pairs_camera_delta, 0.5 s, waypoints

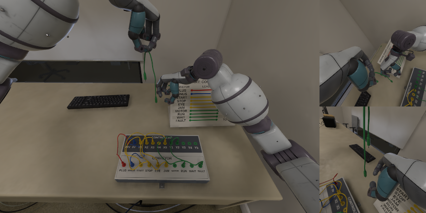R 17 -34 571, -31 80 52, -56 -59 58, 12, tips 24 35 133, 26 81 135, 9 54 93. L -43 -190 403, 0 71 71, -58 58 -57, 0, tips 24 -48 134, 28 -65 135, 9 -56 79. Base. Head 0 45. Camera 629, 0 -71 -71

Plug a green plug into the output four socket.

R: position x=+0 y=+0 z=+0 thumb thumb_x=+0 thumb_y=-1 thumb_z=+0 index index_x=+1 index_y=+0 index_z=+0 middle middle_x=+0 middle_y=+0 middle_z=+0 | L: position x=+0 y=+0 z=+0 thumb thumb_x=+0 thumb_y=-4 thumb_z=-2 index index_x=+1 index_y=+4 index_z=-2 middle middle_x=+0 middle_y=+0 middle_z=+0 | base forward=-12 left=+1 turn_left=+0.0
